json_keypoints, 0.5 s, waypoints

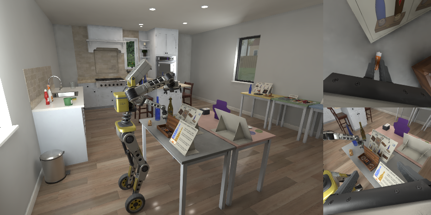R 304 -358 534, 53 59 -61, 81 -57 14, 110. L 549 236 18, 21 -18 -96, -67 -75 0, 13. Base. Camera -366 -1578 777, 40 88 -26, 91 -42 0
{"right": {"points": [240.5, -428.9, 607.1, 251.0, -320.9, 524.3, 356.2, -394.9, 543.1]}, "left": {"points": [523.7, 257.4, 132.8, 537.7, 223.3, 17.5, 559.6, 247.8, 17.5]}, "base": [0.0, 0.0, 0.000]}

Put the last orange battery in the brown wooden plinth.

{"left": {"points": [483.2, 251.9, 193.4, 501.5, 221.3, 78.3, 514.2, 237.3, 77.9]}}
